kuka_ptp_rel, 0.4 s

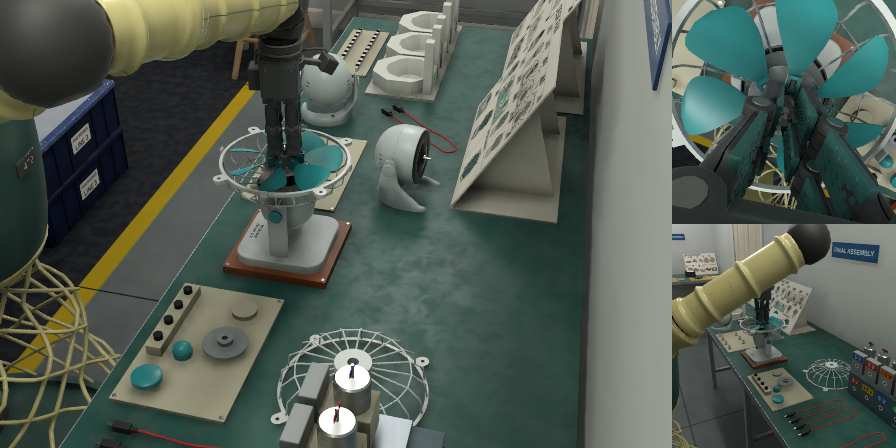R joints 123 22 70 111 117 74 75, 604 73 208, 0 0 -100, 10 -100 -1, 12. Torso joints 532. Base. Camera 858 -1042 844, -13 81 -57, 99 15 -1

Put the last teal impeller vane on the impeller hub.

GRIP(7.8)
